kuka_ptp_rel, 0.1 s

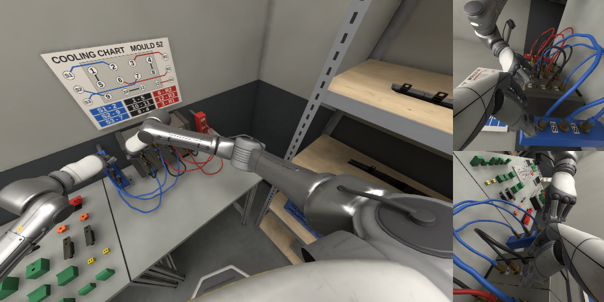R joints 62 8 -52 76 61 -58 -49, 694 193 197, 44 12 -89, -26 96 0, 11, tips 17 31 122, 18 70 124, 7 47 80, -11 43 71. L joints 10 55 -20 121 39 -34 -30, 647 320 226, 73 10 -67, -36 90 -26, 9, tips 17 -33 122, 18 -69 124, 7 -47 81, -11 -43 71. Torso joints 873. Base. Camera 133 -22 712, 65 -22 -73, -32 -95 0

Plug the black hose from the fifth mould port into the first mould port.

R: PTP_REL {A1 0.40, A2 0.66, A3 0.49, A4 1.39, A5 0.22, A6 -1.03, A7 0.82}
R: GRIP(24.0)
R: SET_thumb({thumb_x -0.7, thumb_y -3.8, thumb_z 0.0})
R: SET_index({index_x -0.6, index_y 3.2, index_z -0.5})
L: PTP_REL {A1 -0.28, A2 0.92, A3 0.57, A4 0.70, A5 0.59, A6 -0.08, A7 0.35}
L: GRIP(21.8)
L: SET_thumb({thumb_x -0.7, thumb_y 3.7, thumb_z 0.0})
L: SET_index({index_x -0.6, index_y -3.1, index_z 0.0})
